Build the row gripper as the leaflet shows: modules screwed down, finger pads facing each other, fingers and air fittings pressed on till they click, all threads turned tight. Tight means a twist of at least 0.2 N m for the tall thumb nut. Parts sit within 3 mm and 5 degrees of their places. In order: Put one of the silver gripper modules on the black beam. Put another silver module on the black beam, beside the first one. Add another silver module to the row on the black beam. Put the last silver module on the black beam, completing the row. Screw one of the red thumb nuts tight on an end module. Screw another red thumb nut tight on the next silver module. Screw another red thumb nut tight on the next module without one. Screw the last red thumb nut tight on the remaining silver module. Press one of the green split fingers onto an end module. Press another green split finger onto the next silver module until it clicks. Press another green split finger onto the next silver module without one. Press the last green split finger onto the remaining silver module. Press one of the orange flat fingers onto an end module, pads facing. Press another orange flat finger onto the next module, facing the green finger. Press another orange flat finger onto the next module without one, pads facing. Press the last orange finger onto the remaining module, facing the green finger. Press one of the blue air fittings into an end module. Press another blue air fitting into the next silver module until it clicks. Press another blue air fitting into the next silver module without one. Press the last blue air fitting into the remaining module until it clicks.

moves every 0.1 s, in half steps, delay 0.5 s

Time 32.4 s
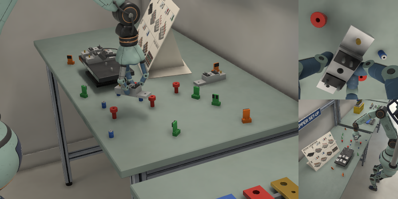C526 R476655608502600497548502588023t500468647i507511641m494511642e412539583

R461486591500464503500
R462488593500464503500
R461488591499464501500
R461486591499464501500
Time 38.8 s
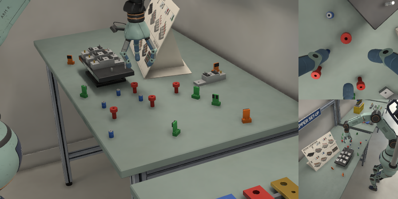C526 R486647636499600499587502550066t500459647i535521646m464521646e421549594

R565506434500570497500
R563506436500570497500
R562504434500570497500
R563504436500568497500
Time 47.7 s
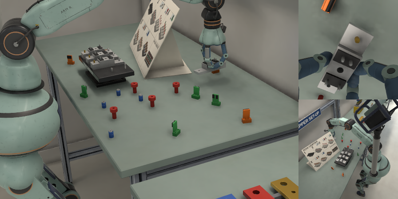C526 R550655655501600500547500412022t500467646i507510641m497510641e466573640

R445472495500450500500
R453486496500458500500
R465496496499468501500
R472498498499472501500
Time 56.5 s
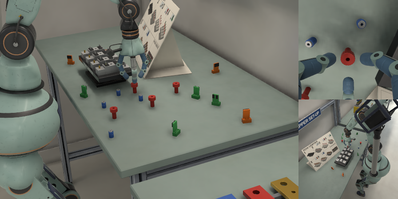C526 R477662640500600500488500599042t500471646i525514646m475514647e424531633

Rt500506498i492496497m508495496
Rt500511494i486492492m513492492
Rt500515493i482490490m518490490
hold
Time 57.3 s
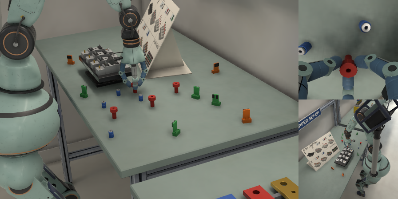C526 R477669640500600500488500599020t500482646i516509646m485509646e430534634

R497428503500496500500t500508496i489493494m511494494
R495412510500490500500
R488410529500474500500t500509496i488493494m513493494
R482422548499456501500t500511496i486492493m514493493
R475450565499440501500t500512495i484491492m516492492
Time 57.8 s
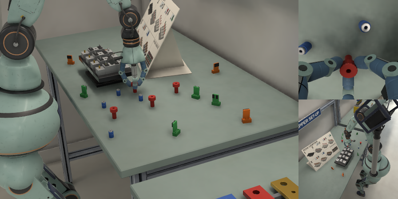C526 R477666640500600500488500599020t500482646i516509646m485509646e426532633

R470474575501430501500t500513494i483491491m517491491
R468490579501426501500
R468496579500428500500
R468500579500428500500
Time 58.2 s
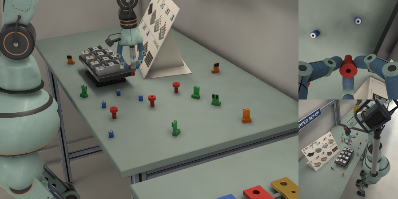C526 R475648644501600500474500597020t500482646i516509646m485509646e411526632

R467502577501426501500
R467502577501428501500
R467502577501428501500
R467502577501428501500
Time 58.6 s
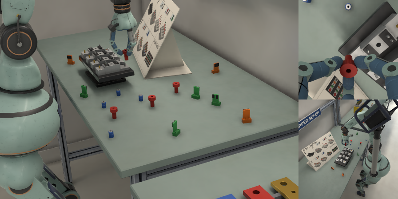C526 R469643660500600499429501571020t500482646i516509646m485509646e407525634

R468500579501428501500
R468500579501426501500
R469502576501428501500
R469502573501432501500
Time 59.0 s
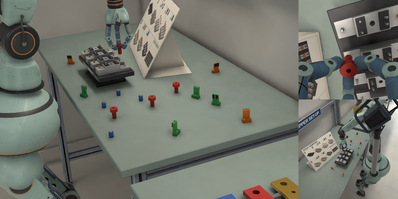C526 R462643677501600499403501523020t500482646i516509646m485509646e408526638

R472502568501438501500
R479510551501452501500
R487514530501470501500
R495510515501486499500
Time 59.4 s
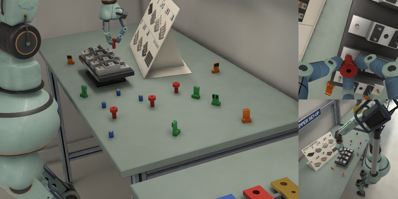C526 R454643694501600499405500468020t500482646i516509646m485509646e409527644

hold
R499500499501500501500
hold
hold
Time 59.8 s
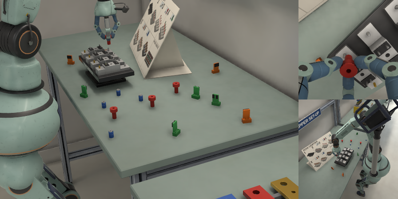C526 R449644707500600499426499433020t500482646i516509646m485509646e411529650

R500502500
R500504500
R499508499
R499510499
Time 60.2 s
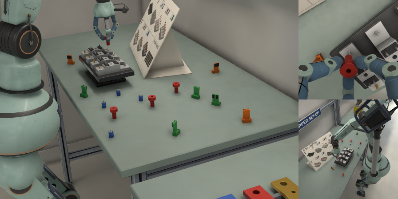C526 R449645708500600499428500430020t500482646i516509646m485509646e411530651

R500510500501500499500
R500508500
R499510499
R499510501
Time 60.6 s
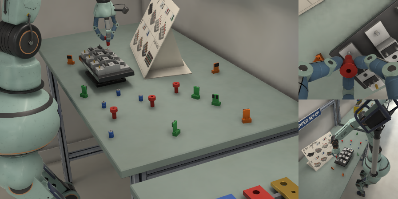C526 R448646708500600500428500430020t500482646i516509646m485509646e411530651

R500510500
R500510500
R500510500
hold
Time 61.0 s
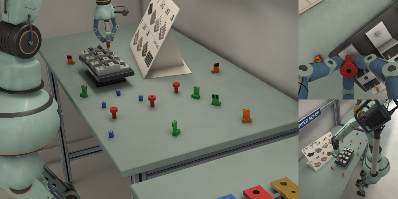C526 R448648707501600500428500430020t500482646i516509646m485509646e411530652

hold
hold
R500500500500530500500
R500500500500564500500
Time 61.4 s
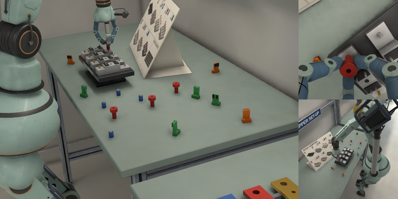C526 R448650708501600500428501430020t500482646i516509646m485509646e412531653

R500500500500590500500
R500500500500606500500
R500500500500614500500
R499500499500616500500
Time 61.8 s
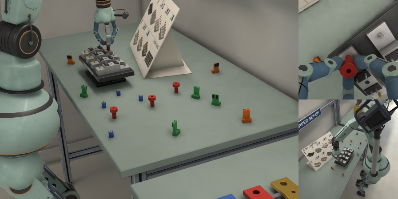C526 R448650708501600500423501437020t500482646i516509646m485509646e412531653

R499500499500616500500
R499500499501618501500
R499500499501618501500
R497500500500618500500
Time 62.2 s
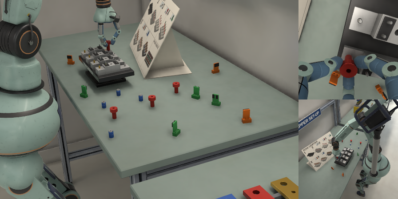C526 R448650708501600500400501507020t500482646i516509646m485509646e412531653

R499500501500616500500
R499500501500616500500
R499500501500618500500
R499500501500618500500
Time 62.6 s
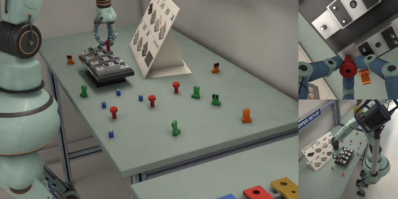C526 R448650707500600500442500581020t500482646i516509646m485509646e412531653

R499498501503618500500i484491491m518491490
R499498501503616500500
R499500501500618500500
R499498501500616500500
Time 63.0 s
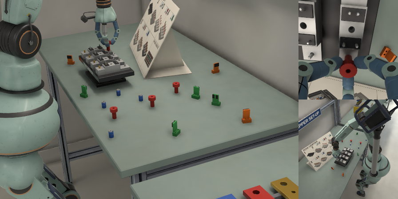C526 R448650707500600499525500597020t500482646i516509646m485509646e412531653

R499498501501618499500
R499498501503618500500
R499498501501618501500
R500498503500616500500
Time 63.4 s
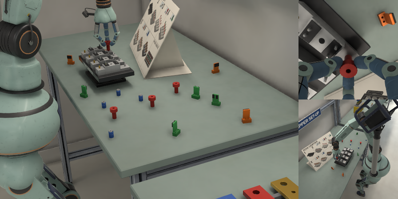C526 R448650707500600500590500543020t500482646i516509646m485509646e412531653

R500498503500616500500
R500498500501618499500
R500498500500616500500
R500498500500614500500t500509496i487494494m513492493
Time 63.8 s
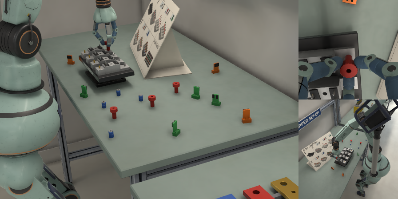C526 R448650707500600500590500457020t500483646i516509646m485510646e412531653

R501498501500598500500t500503499i495498498m504497498
R500498500500576500500t500499500i501501500m499501500
R500498500500544500500t500497500i503502500m497502500
Rt500496500i503502500m496502500
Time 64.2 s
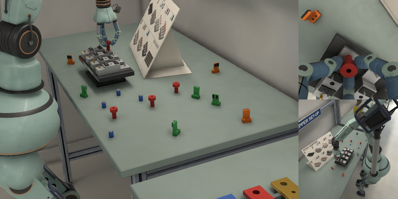C526 R448650707500600500525500403020t500482646i516509646m486510646e412531653

R500500500500502500500
Rm497501500
R500500500500494500500t500498500i501501500
R500500500500470500500m498500500
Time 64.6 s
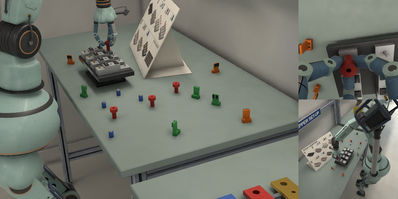C526 R448650708500600500469500405024t500480646i518510647m484511646e412531653

R500500500500440500500
R500500500500412500500t500499500m499500500
R500500500500394500500
R500500500500384500500
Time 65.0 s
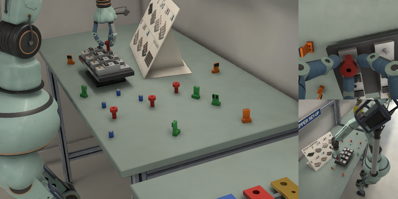C526 R448650708500600500470500405030t500477646i520511647m480512646e412531653

R500500500500382500500
R500500500500382500500
R500500500500384500500
R500500500500384500500
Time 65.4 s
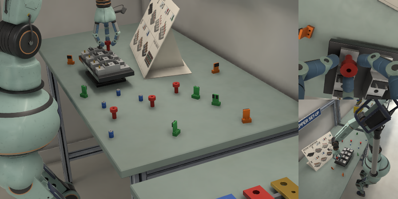C526 R448650708500600500529500404032t500476646i521512647m479512646e412531653

R500500500500384500500
R500500500500384500500
R500500500500384500500
R500500500500382500500
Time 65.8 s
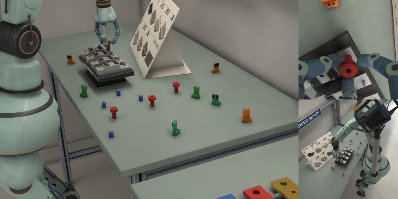C526 R448650708500600500592500461033t500476646i521512647m479512646e412531653

R500500500500384500500
R500500500500384500500
R500500500499384499500
R500500500499384499500
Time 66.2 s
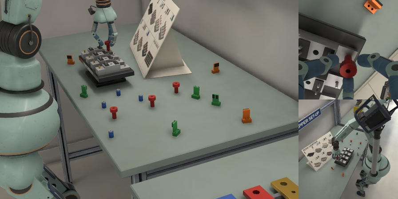C526 R448650708500600500589500546033t500476646i521512647m479512646e412531653

R500500500499384501500
R500500500499384501500
R500500500500384500500
R500500500501384499500
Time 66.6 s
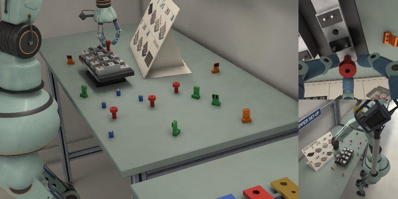C526 R448650708500600500521500598033t500476646i521512647m479512646e412531653

R500500500500384500500i501500500
R500500500499384499500
R500500500500384500500
R500500500500384500500
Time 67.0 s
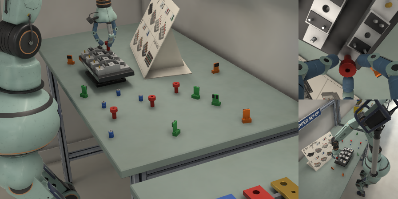C526 R448650708500600500439500579032t500476646i521512647m479512646e412531653

R500500500500388500500t500504500i496498500m504498500
R500500500500402500500
R500500500500424500500t500504500i496498500m504498500
R500500500500458500500t500504500i495498500m504498500
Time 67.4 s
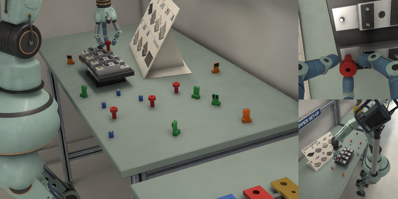C526 R448650708500600500400500503033t500476646i521512647m479512646e412531653

R500500500500492500500t500504500i495497500m504498500
R500500500500530500500t500499500i500499500m504497500
R500500500500562500500t500503499i495497498m504497498
R500502500500588500500t500508496i488494493m510493494
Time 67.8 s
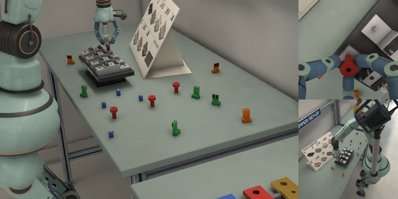C526 R448650708500600500423500436026t500479646i518511647m482510646e412531653

R500502500500606500500t500514494i482491490m515491491
R500500500500614500500t500515493i481490489m516490490
R500500500500618500500i482491490
R500500500500618500500
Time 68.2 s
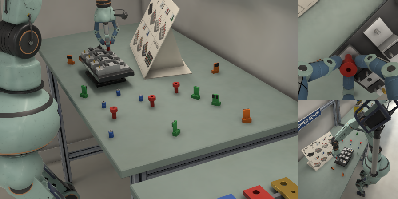C526 R448650708500600500413500450023t500480647i518509647m484510647e412531653

R500500500500618500500
R500500500500616500500
R499500499500616500500
R499500499500616500500
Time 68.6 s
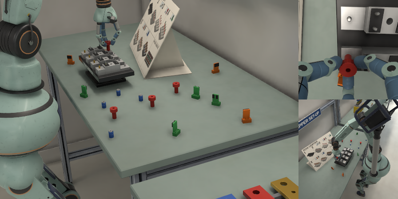C526 R448650708500600500405500530020t500482646i516509646m485509646e412531653

R500500500500616500500
R499500501501616501500
R499500501501618501500
R500500500500618500500
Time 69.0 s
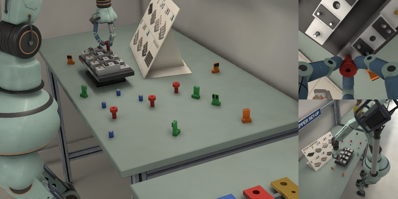C526 R448650707500600500463500593020t500482646i515509646m485509646e412531653

R500500500500616500500t500513494i485490491m518490490
R499500501500616500500
R500500500500616500500
R499500501500616500500
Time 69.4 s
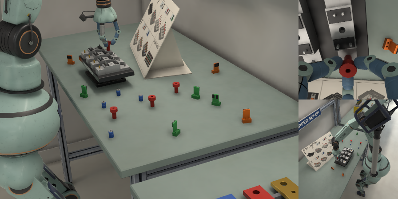C526 R448650707500600500548500588020t500482646i515510646m484508646e412531653

R499500501500618500500
R499500501501616499500
R499500501501616499500
R500500500500616500500
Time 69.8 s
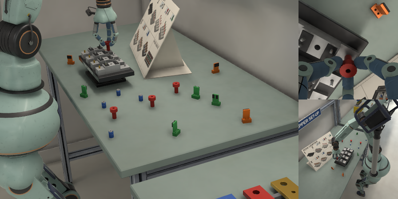C526 R448650707500600500598500521020t500482646i515509646m484509646e413531653

R500500500500616500500
R499500501500616500500
R499500501501612499500t500510496i488492494m513492493
R500500500501598499500t500503499i495497498m504497498
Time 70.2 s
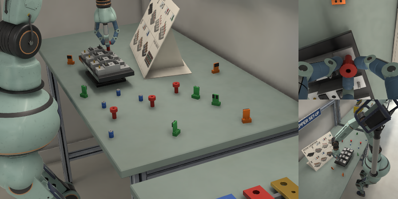C526 R448650707500600500578500438020t500482646i515510646m485509646e412531653

R500500500500576500500t500499500i501501500m499500500
R500500500500542500500t500497500i502502500m497502500
R500500500500514500500t500496500i503502500m496502500
hold
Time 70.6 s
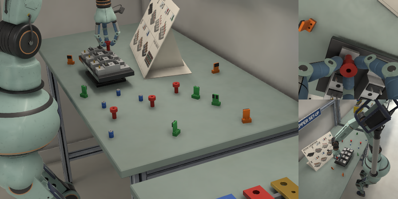C526 R448651707500600500504500400020t500482646i516509646m485509646e412531653

Rm497501500
R500500500500496500500t500499500i501501500m498501500
R500500500500470500500t500499500
R500500500500440500500
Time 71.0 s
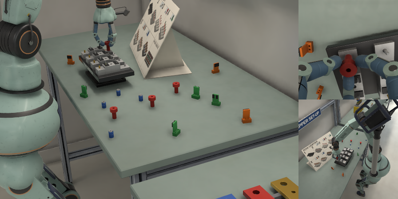C526 R448650707500600500468500405026t500479646i518511647m482511646e412531653

R500500500500412500500i501500500
R500500500500394500500
R500500500500386500500t500499500i501500500
R500500500500384500500
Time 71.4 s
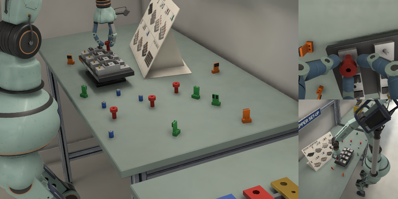C526 R448650707500600500477500403031t500477647i520512647m480512646e412531653

R500500500500384500500
R500500500500384500500
R500500500500384500500
R500500500500382500500
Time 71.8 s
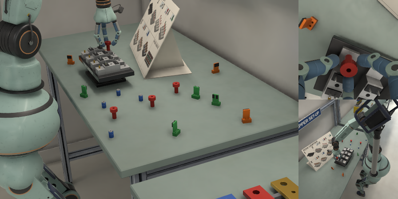C526 R448650707500600500549500413032t500476647i521512647m480512646e412531653

R500500500500382500500
R500500500499384499500
R500500500499384499500
R500500500500384500500
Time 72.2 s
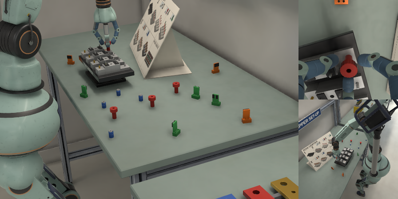C526 R448650707500600500598500482033t500475647i521512647m479512646e412531653

R500500500500382500500
R500500500500384500500
R500500500499382501500
R501500501499384499500
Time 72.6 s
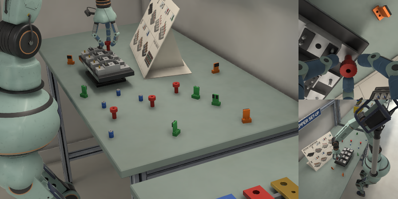C526 R448650707500600500577500564033t500476647i521512647m479512646e412531653

R500502500500384500500
R499500499500384500500
R500500500500384500500
R500500500499382499500
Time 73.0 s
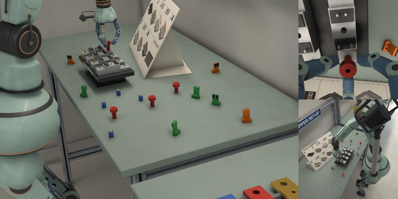C526 R448650707500600500499500600033t500476647i521512647m479512646e412531653

R500500500499384499500
R500500500500384500500
R500502500500384500500
R500500500500386500500t500505500i496498500m503498500
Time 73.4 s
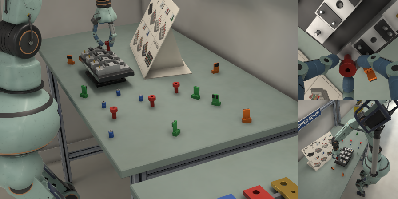C526 R448650708500600500423500564032t500476647i520512646m479512646e412531653

R500500500500402500500
R500500500500424500500t500505500i496497500m504498500
R500500500500458500500t500505500i496497500m504498500
R500500500500490500500t500501500i500499500m504498500
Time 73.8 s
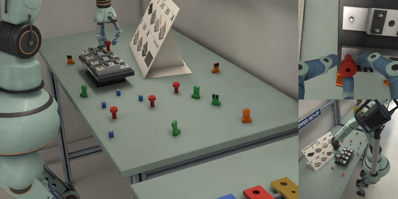C526 R448651708500600500402500482032t500476647i521512647m479512646e412531653

R500500500500530500500t500500499m501499500
R500500500500562500500t500506497i492495496m506496497
R500500500500588500500t500511495i486492493m511493494
R500500500500606500500t500516493i480490489m517490490
